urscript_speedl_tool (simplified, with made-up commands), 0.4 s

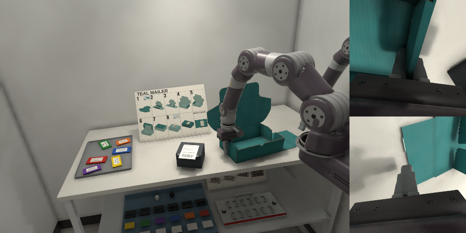R 632 609 1079, -42 90 -14, -86 -44 -26, 0. L 210 633 954, 0 100 -1, -96 0 -29, 12. Base. Camera 659, -4 41 91, 100 9 0

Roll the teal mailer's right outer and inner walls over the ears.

right: speedl(in_tool([-0.007, 0.002, 0.016, -0.05, 0.02, -0.01]), a=5)
right: rq_move(255)
left: speedl(in_tool([-0.002, 0.019, 0.001, 0.00, 0.00, 0.00]), a=5)
left: rq_move(254)
set_base([0.000, 0.000, 0.000])
